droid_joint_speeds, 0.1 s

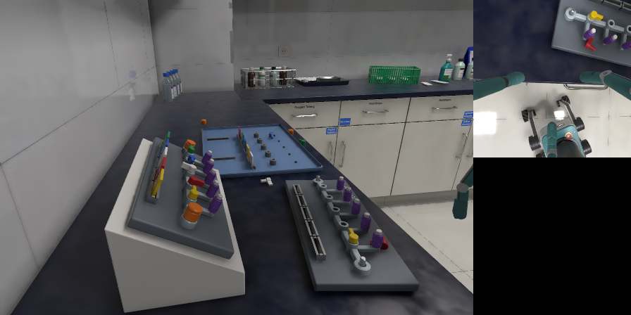R joints 88 6 -102 94 -108 93 45, 454 52 87, 23 -27 -94, -72 -70 2, 91, tips 0 -51 200, 44 26 200, -46 27 200. Torso joints 442. Base. Camera 883 165 326, -41 -83 -38, -89 45 -2

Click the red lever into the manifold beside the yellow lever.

[-0.09, -0.10, -0.09, -0.01, -0.34, 0.39, 1.61, 0.60, 0.000, 0.038, 0.000, -0.033, -0.019, 0.000, 0.032, -0.021, 0.000, 0.000, 0.000, 0.000, 0.00]
